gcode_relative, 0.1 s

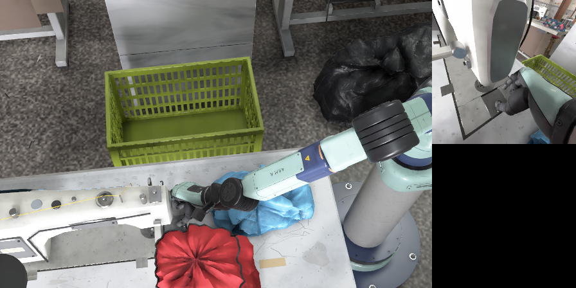R 703 130 18, 41 23 -88, 62 -78 8, 19, tips 16 23 125, 15 71 125, 6 43 74, -10 40 66, -21 39 60. Camera 645 670 1338, -5 -49 -87, -99 11 -1

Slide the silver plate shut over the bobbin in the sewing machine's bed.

G91 G1 X1.2 Y-0.4 Z-0.1 A0.3 B-0.4 C-1.4 S23.5
